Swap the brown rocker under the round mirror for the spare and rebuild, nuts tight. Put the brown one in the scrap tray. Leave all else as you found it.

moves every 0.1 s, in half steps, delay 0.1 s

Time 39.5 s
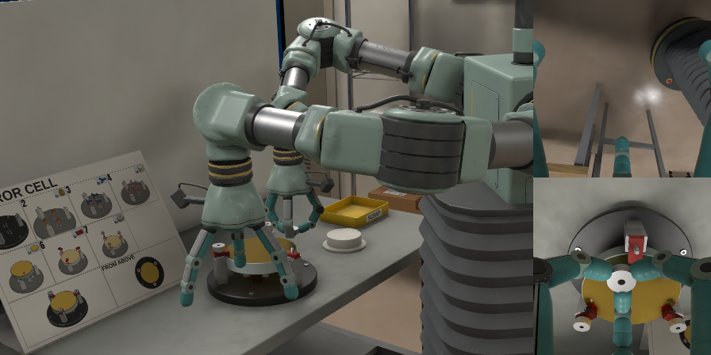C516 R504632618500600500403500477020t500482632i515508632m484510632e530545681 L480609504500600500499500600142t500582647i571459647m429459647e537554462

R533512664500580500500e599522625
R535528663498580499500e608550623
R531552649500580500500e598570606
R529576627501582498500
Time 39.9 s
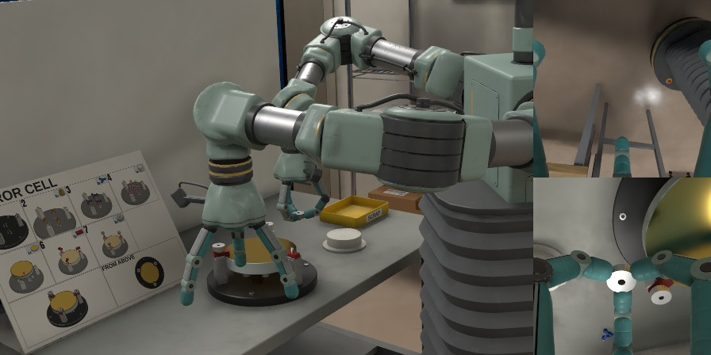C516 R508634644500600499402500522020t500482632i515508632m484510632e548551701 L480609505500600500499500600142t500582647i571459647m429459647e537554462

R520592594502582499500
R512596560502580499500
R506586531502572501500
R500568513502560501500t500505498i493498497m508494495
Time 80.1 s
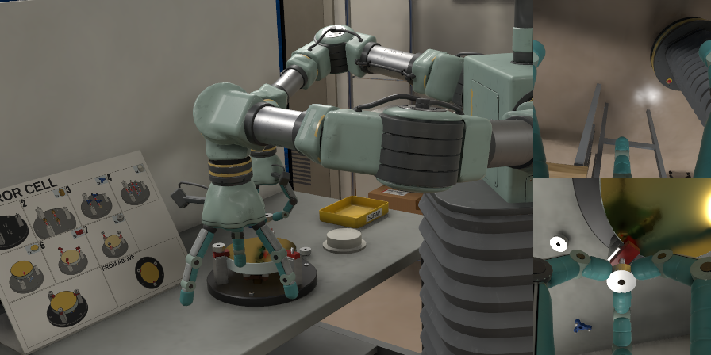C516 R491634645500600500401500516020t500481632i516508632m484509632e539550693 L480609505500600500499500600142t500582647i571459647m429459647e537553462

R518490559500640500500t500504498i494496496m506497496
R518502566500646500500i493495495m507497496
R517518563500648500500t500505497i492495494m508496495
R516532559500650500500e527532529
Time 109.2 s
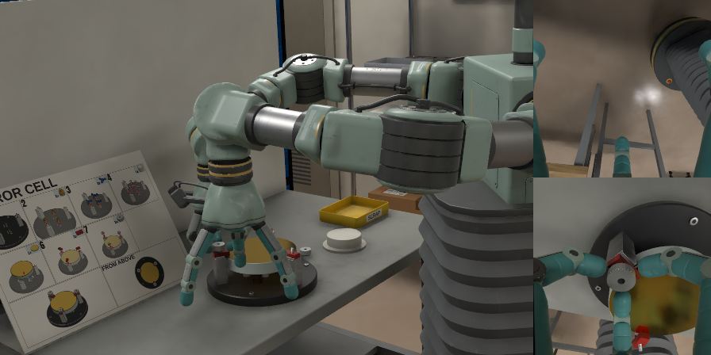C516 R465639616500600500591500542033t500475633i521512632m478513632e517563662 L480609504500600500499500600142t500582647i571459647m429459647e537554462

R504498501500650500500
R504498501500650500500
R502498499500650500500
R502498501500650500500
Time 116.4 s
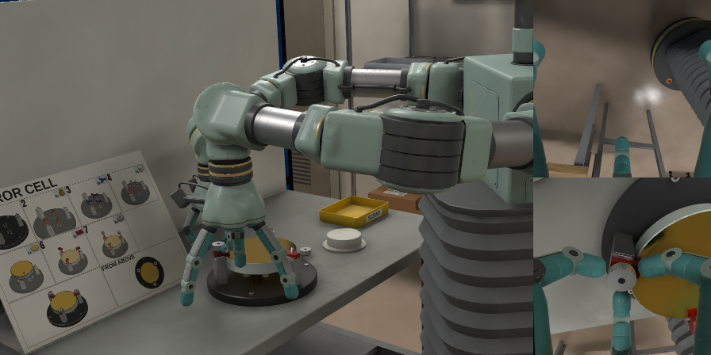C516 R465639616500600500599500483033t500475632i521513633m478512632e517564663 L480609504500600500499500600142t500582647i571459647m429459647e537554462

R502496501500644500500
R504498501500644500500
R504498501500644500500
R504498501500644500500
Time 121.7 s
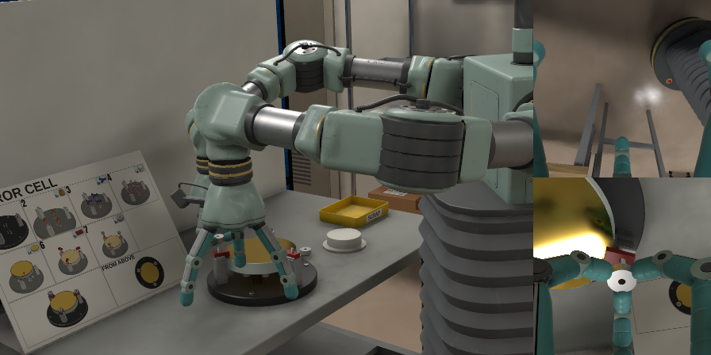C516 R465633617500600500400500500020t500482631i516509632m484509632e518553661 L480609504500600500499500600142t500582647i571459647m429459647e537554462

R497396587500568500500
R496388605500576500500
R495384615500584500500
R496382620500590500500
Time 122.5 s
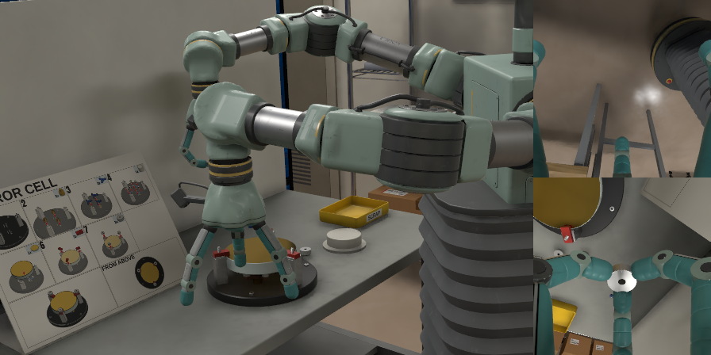C516 R463601650499600499439500579020t500482631i516509632m484509632e530538677 L480609504500600500499500600142t500582647i571459647m429459647e537554462

R502594563501602498500
R503630532502602501500
R502650507502598501500
R503658497502596501500
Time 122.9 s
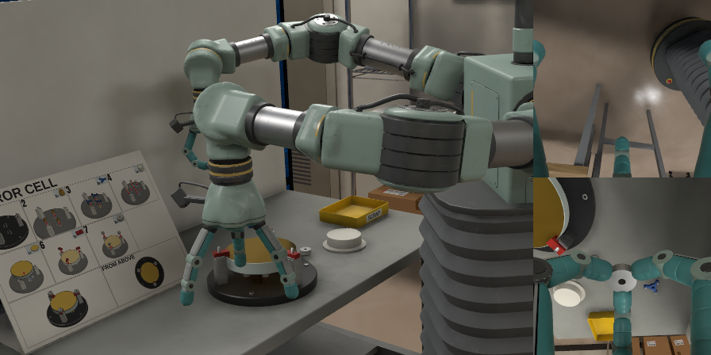C516 R463616661500600499492501600020t500482631i516509632m484509632e530549682 L480609505500600500499500600142t500582647i571459647m429459647e537554462

R504654495500592500500
R503646497500588500500
R502626499499580502500
R502608499499572502500
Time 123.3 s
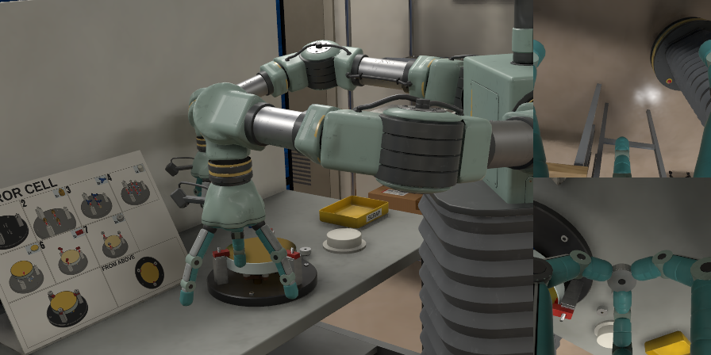C516 R462641660501600500542500591020t500482631i516509632m484509632e527563681 L480609505500600500499500600142t500582647i571459647m429459647e537554462

R502586501499560502500
R502566499499548502500i492497496
R502540499500532500500
hold
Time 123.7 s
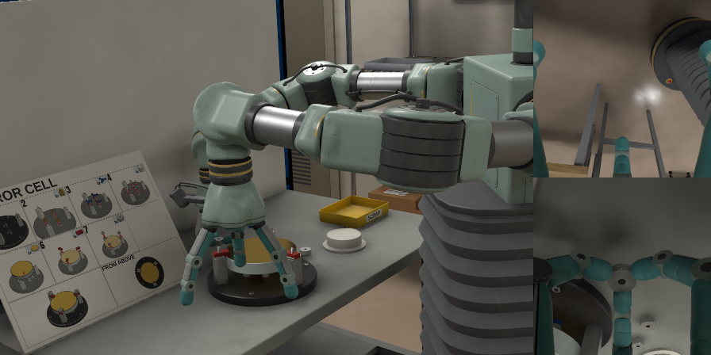C516 R462655660500600499569500572020t500482631i516509632m484509632e526572680 L480609505500600500499500600142t500582647i571459647m429459647e537554462

hold
hold
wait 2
R504508499
R505520497
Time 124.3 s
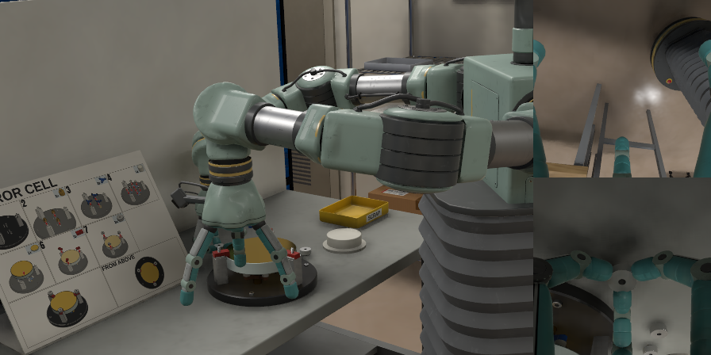C516 R462657660500600499573500569020t500482631i515509632m484509632e526572680 L480609505500600500499500600142t500582647i571459647m429459647e537554462

R505526497
R502524499t500504498i494497497m506498497
Rt500501499i498499499m502499499
Rt500499500i501500500m499500500
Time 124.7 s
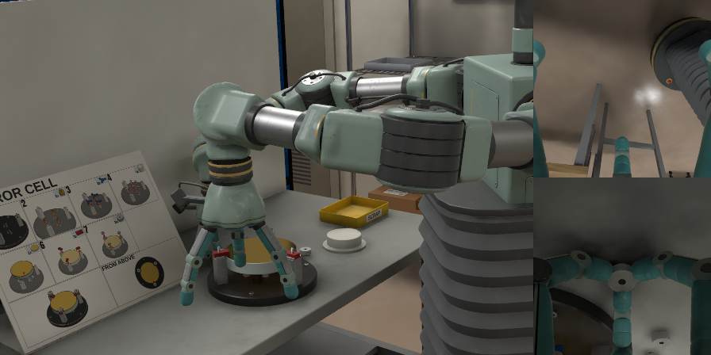C516 R462661660501600499573500569020t500482631i516509632m484509632e525575679 L480609505500600500499500600142t500582647i571459647m429459647e537554462

Rt500498500i502501500m498501500
Rt500497500i503502500m498502500
Rt500496500i503502500m497502500
Rt500495501i505503500m496502500
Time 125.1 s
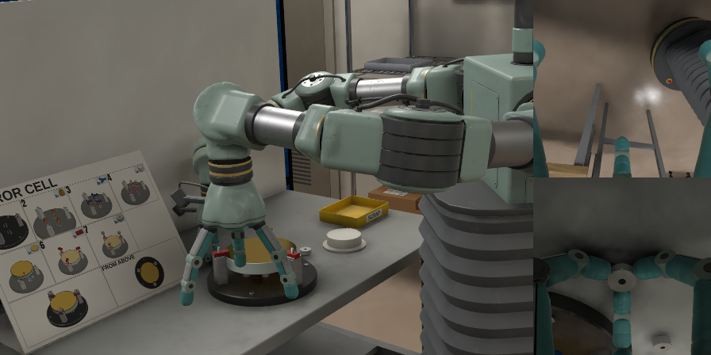C516 R462662660500600499573500569026t500479631i518511632m482511632e525575679 L480609505500600500499500600142t500582647i571459647m429459647e537554462

hold
hold
hold
Rm499501500
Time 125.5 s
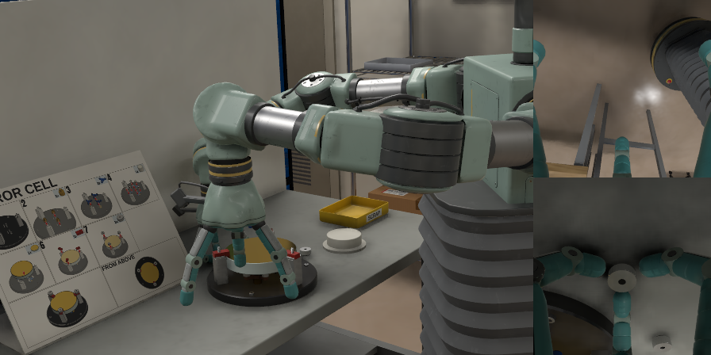C516 R462662660500600499573500569035t500474632i522513632m478513632e525575679 L480609505500600500499500600142t500582647i571459647m429459647e537554462

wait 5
R502498499
hold
hold
hold
R504480501499502502500t500499500i501500500m499500500
R504458501499506502500
R502422501502508501500
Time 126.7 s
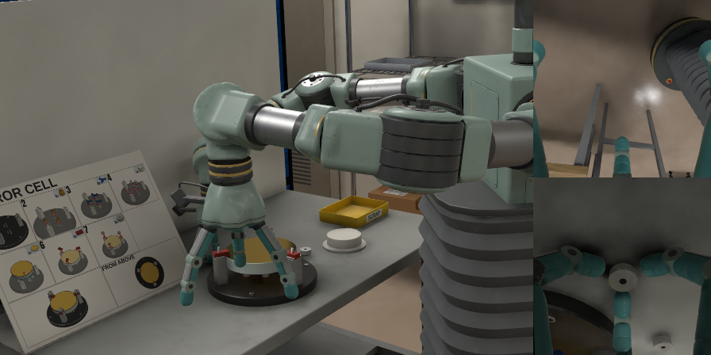C516 R462660660500600499573501568036t500474632i523513633m477513632e526574679 L480609505500600500499500600142t500582647i571459647m429459647e537554462

R502394501500512500500
R502366501500514500500
R501348502500516500500
R503336503500518500500
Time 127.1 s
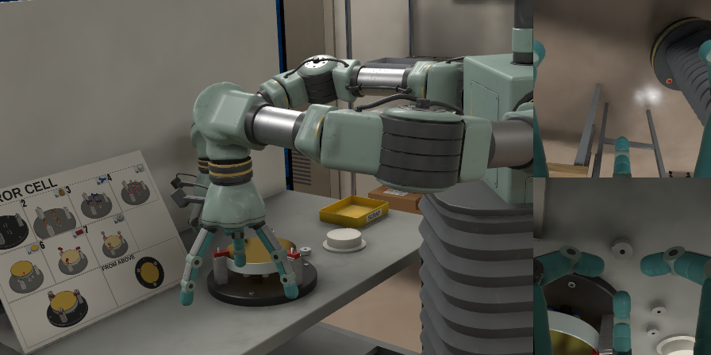C516 R462641660499600500578501563037t500474632i523513633m477513632e528563682 L480609505500600500499500600142t500582647i571459647m429459647e537554462

R503330505501518498500
R504330501501520498500
R508336494501520498500
R531380478500520500500
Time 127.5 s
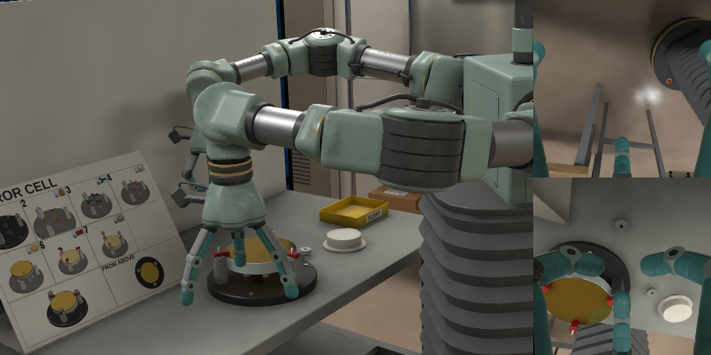C516 R462614661500600500584500554037t500474632i523513633m477513632e530548682 L480609505500600500499500600142t500582647i571459647m429459647e537554462

R558438465500520500500
R587510451500520500500
R602562445500520500500
R602594443501518498500e521540542
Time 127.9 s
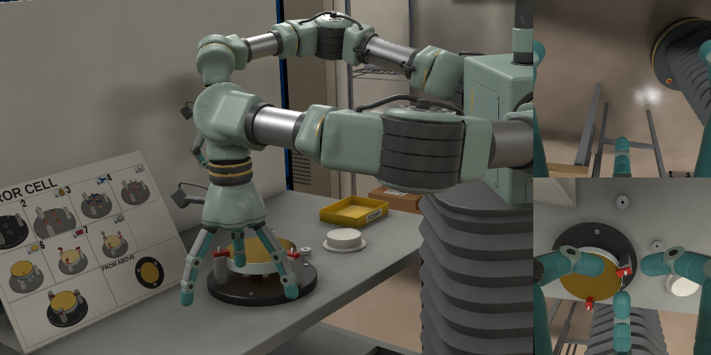C516 R473610654499600500590501544037t500474632i523513633m477513632e536544687 L480609504500600500499500600142t500582647i571459647m429459647e537554462

R594602444499518498500e510548530
R579596452498516499500e501544517
R566584459498516499500e499544512
R550570471498512499500
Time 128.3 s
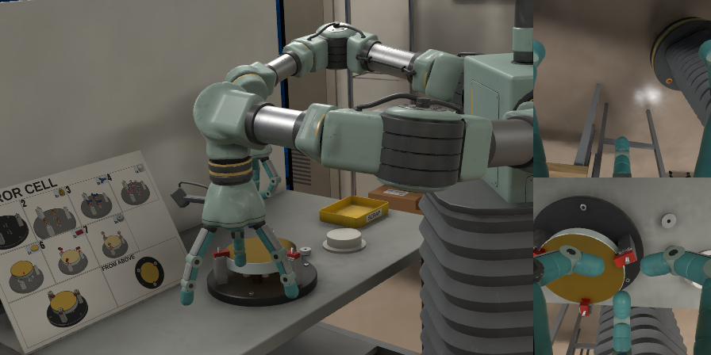C516 R486626646500600500594500535037t500474632i523513633m477513632e538551692 L480609505500600500499500600142t500582647i571459647m429459647e536553462

R535554479498510499500
R520534489
R510516495500504500500
hold
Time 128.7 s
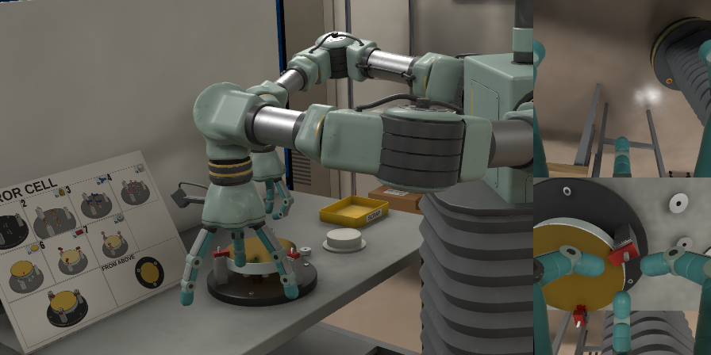C516 R490634643500600500595500531037t500474632i523513633m477513632e537555693 L480609505500600500499500600142t500582647i571459647m429459647e536554462

hold
hold
R502510501
R502522501
R502536501
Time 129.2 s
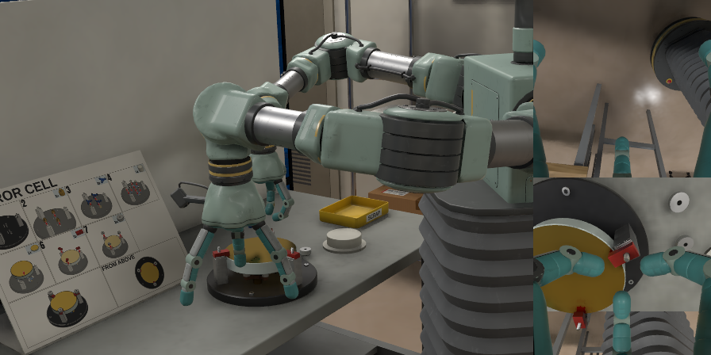C516 R490634643500600500595500531037t500474632i523513633m477513632e537556693 L480609505500600500499500600142t500582647i571459647m429459647e536553462

R502540501
R504538501
R503530503
R504518501
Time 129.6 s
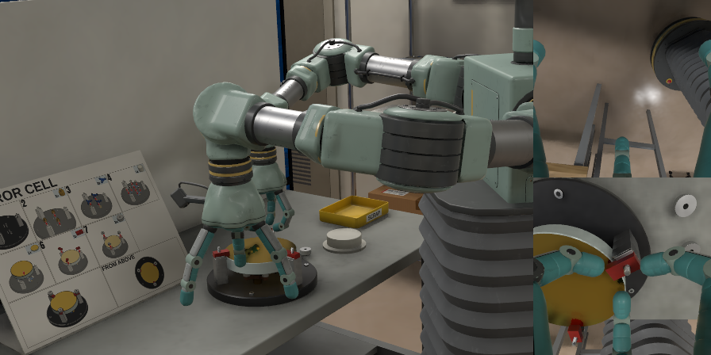C516 R490641643500600500595500531037t500474632i523513633m477513632e536560692 L480609505500600500499500600142t500582647i571459647m429459647e537554462

hold
hold
Rt500504500i496498500m503498500
R502498501t500505500m504498500
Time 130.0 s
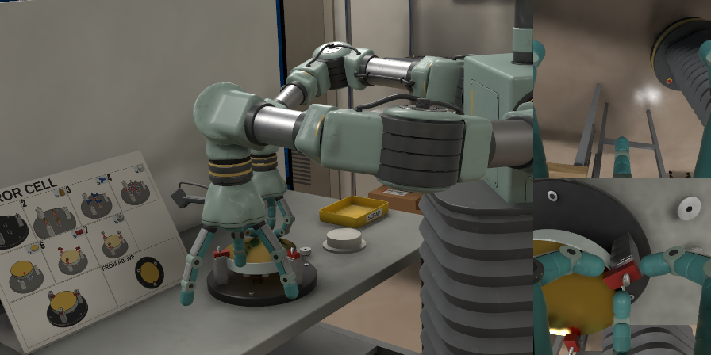C516 R490643643500600500595500531037t500474632i523513633m477513632e536560692 L480609505500600500499500600142t500582647i571459647m429459647e537554462

Ri496498500m504498500
Rt500503500i496498500m504498500
Rt500502500i496497500m504498500
Rt500503500i501500500m504498500
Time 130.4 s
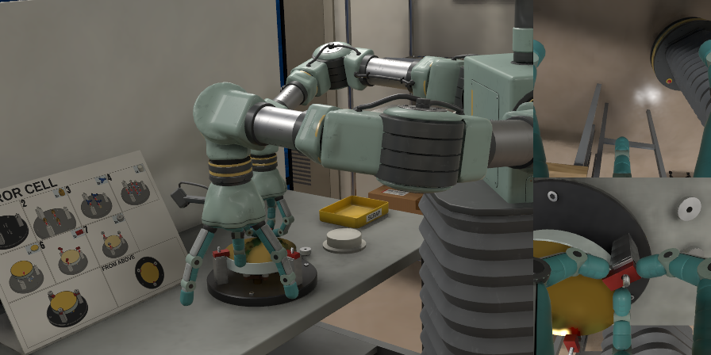C516 R490643643500600500595500531027t500479632i519511633m481511632e536560692 L480609505500600500499500600142t500582647i571459647m429459647e537554462

Rt500503500i501500499m504498500
Rt500504500m504498500
Rt500504500m504498500
Rt500501500m499500500
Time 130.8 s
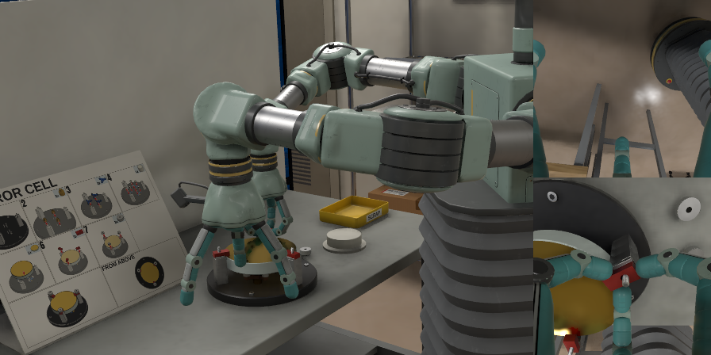C516 R490643643500600500595500531022t500482633i520511632m485509633e536560692 L480609505500600500499500600142t500582647i571459647m429459647e537554462

Rt500500499i497498499m502498498
Rt500502497i494497497m504497496
Rt500501498i496498498m503498498
Ri497499499
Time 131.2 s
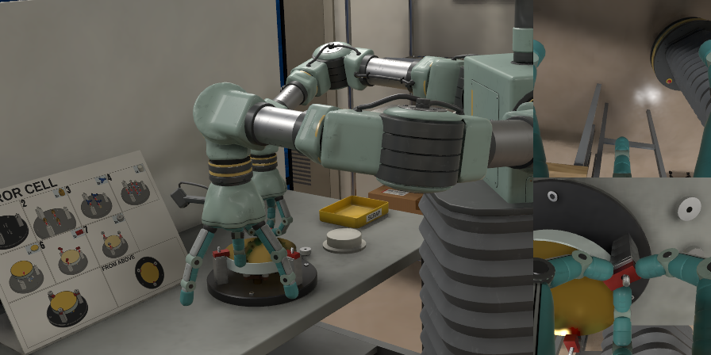C516 R490643643500600500595500531021t500482632i519510632m485509632e536560692 L480609505500600500499500600142t500582647i571459647m429459647e536554462

Ri498499499
hold
hold
R502492501
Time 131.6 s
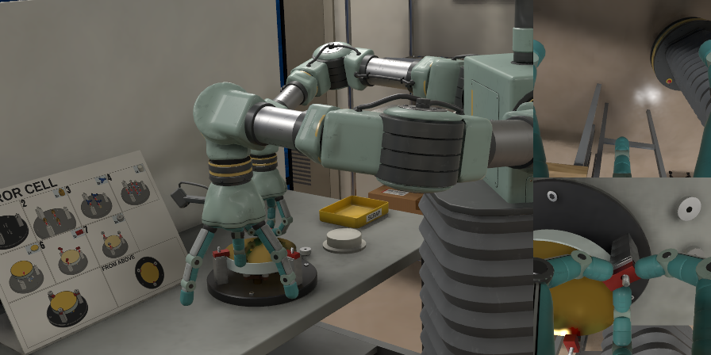C516 R490643643500600500595500531021t500482632i519511632m485509632e536560692 L480609505500600500499500600142t500582647i571459647m429459647e536554462

R502486501
R502478501
R502474501
R502472499t500501500
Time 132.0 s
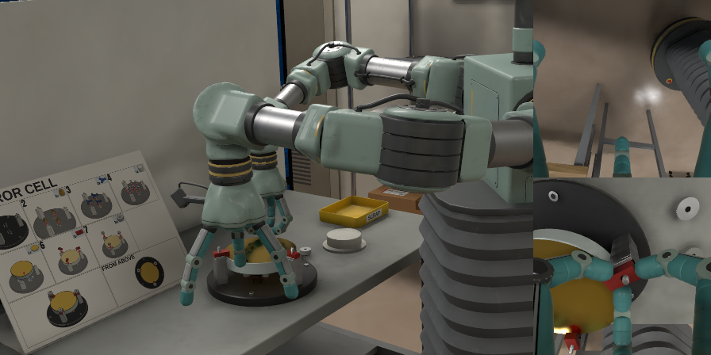C516 R490641643500600500595500531021t500482632i519511632m486509632e536559693 L480609505500600500499500600142t500582647i571459647m429459647e536554462

R502470501500498500500
R498458508500494500500m502498499
R491450522500488500500
R472464559500482500500
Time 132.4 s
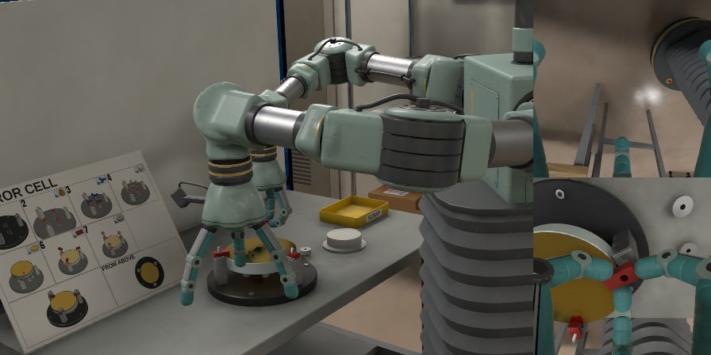C516 R490636644500600500595500533021t500482632i518510632m486508632e538556693 L480609505500600500499500600142t500582647i571459647m429459647e537554462

R456494591500476500500
R447542603500472500500
R449582595500470500500
R464602573502468501500
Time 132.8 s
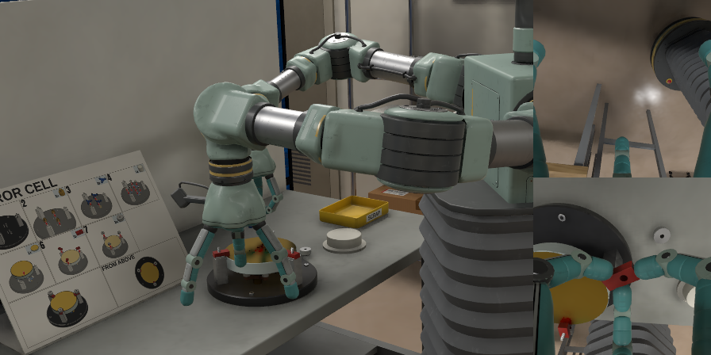C516 R483637657500600499589500545020t500482632i518510632m486508632e539559695 L480609505500600500499500600142t500582647i571459647m429459647e537554462

R478602552502470501500t500503499i498498499m503497498
R492586529501472502500i497498499
R498566514499478502500t500503498m504496497
R501540504499486502500m503496498
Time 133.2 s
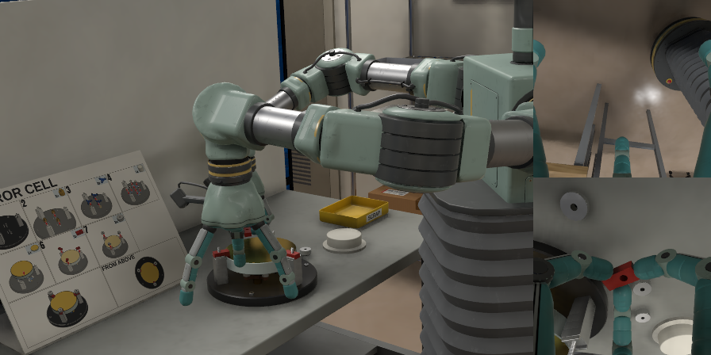C516 R479653666501600500581500559020t500482633i518510632m486508632e538567695 L480609505500600500499500600142t500582647i571459647m429459647e537554462

R502518501i499500500m502497498
Rt500502499
hold
hold
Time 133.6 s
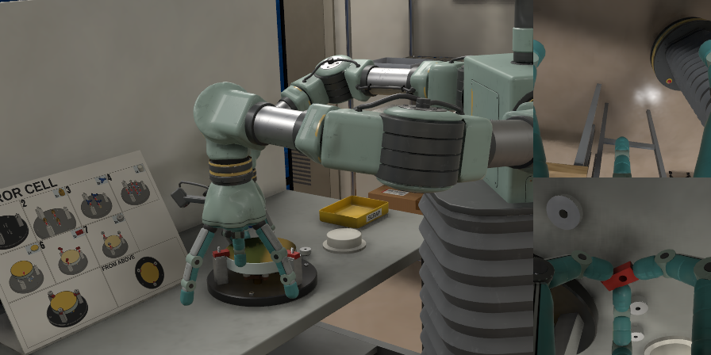C516 R479657666500600499578500562020t500482632i518510632m486508632e537569694 L480609505500600500499500600142t500582647i571459647m429459647e537553462

R501508498
R499520498
R501528498
R501526498i500499500m502498499
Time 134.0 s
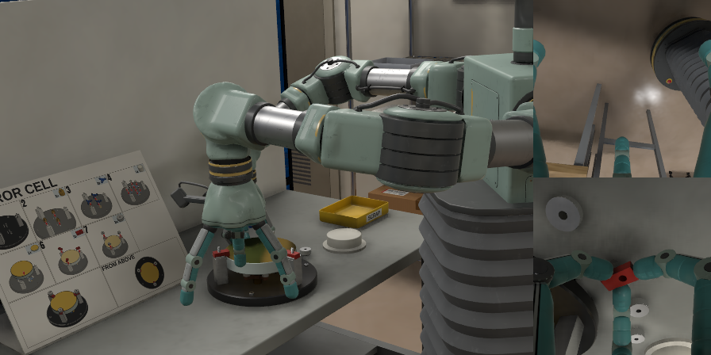C516 R478659666500600499578500562020t500482632i518510632m486508632e537570694 L480609505500600500499500600142t500582647i571459647m429459647e537554462

R502518499t500501500i500499500m501499500
R502508499t500499500i501500500m499500500
Rt500498500i502502500m498501500
Rt500496500i503502500m497502500
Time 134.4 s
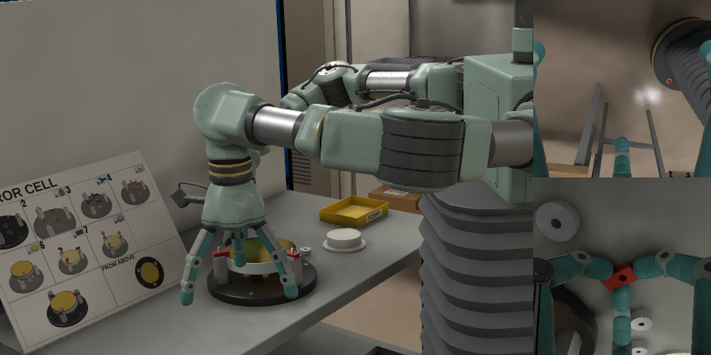C516 R478662666500600499578500562021t500481633i518510632m485508633e536572693 L480609505500600500499500600142t500582647i571459647m429459647e537554462

Rt500495500i504503500m496503500
Rt500494500m493504500
hold
Rm496502500
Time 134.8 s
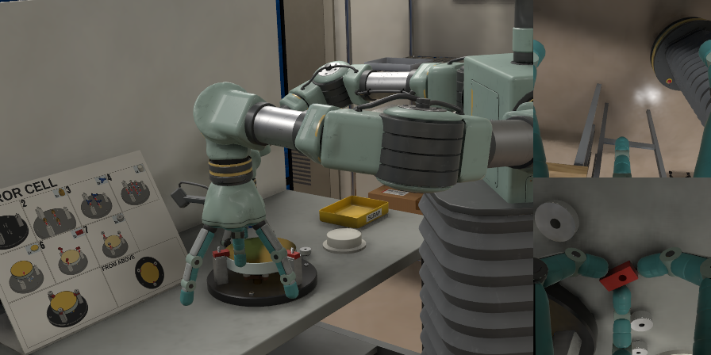C516 R478662666500600499578500562032t500475633i522512632m480511633e536572693 L480609505500600500499500600142t500582647i571459647m429459647e537554462

hold
hold
hold
R504476501500502500500t500499500i501501500m499501500
R502452499500506500500
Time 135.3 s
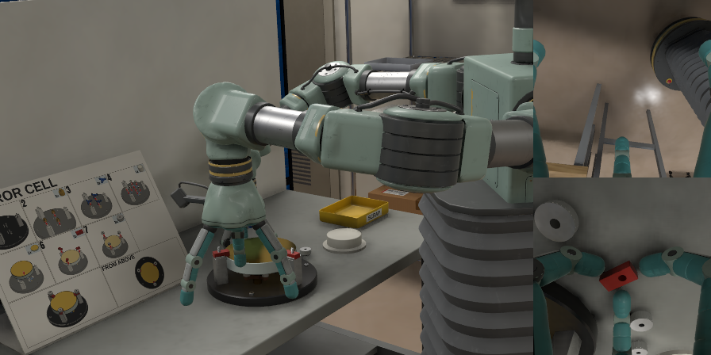C516 R478662666500600499578500562036t500474633i523513632m477513633e536572693 L480609505500600500499500600142t500582647i571459647m429459647e537554462

R502416494500512500500
R497388482500516500500e497436495
R490372449500520500500
R480370411500520500500
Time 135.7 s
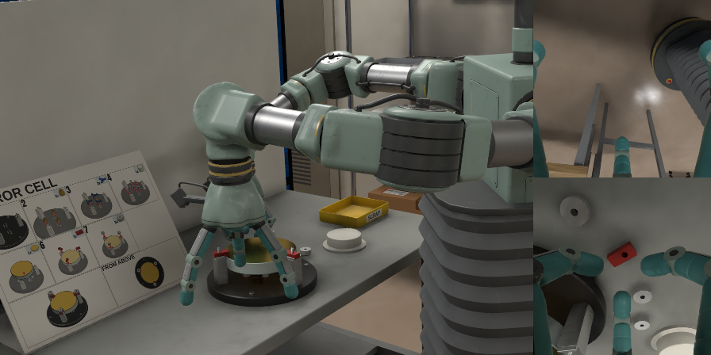C516 R477647663500600499583501556038t500473633i523514632m477514633e537563694 L480609505500600500499500600142t500582647i571459647m429459647e537554462

R475386372500522500500
R471410350500522500500
R471442343501524498500
R471468345501522498500
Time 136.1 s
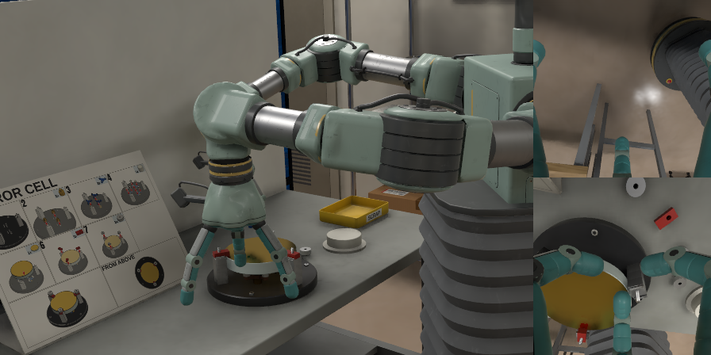C516 R473631641500600499589501545038t500473633i523514632m477514633e529554682 L480609505500600500499500600142t500582647i571459647m429459647e537554462

R472488362500522500500
R474500382500520500500
R480514413500516500500
R486522440500512500500
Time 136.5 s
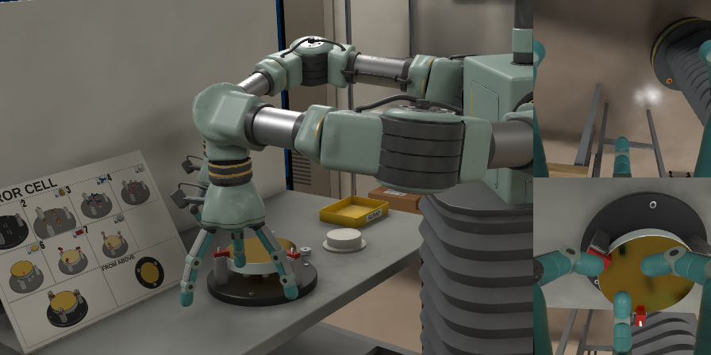C516 R468630621500600500594500534038t500473633i523514632m477514633e520555666 L480609504500600500499500600142t500582647i571459647m429459647e537554462

R493520467499508502500
hold
hold
hold
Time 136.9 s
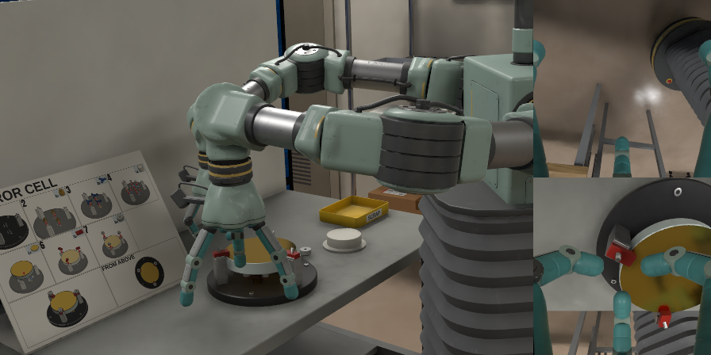C516 R466633617500600500595500531038t500473633i523514632m477514633e518557663 L480609504500600500499500600142t500582647i571459647m429459647e537554462

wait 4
R503498503
hold
hold
R501510502
